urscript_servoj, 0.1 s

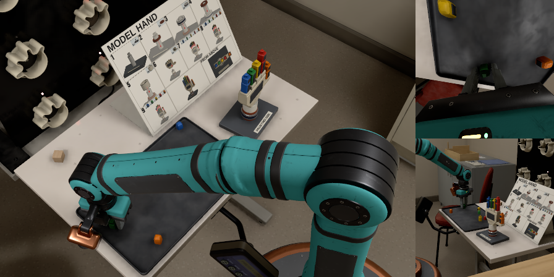R joints -6 1 122 0 57 -95, 602 60 25, 0 0 -100, -98 -20 0, 29. Camera 155 405 1089, 26 -52 -81, -90 -44 -1
servoj([-0.1101, 0.0243, 2.1265, -0.0016, 0.9922, -1.6566])
rq_move(187)

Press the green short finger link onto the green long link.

servoj([-0.1092, 0.0227, 2.1285, 0.0001, 0.9877, -1.6584])
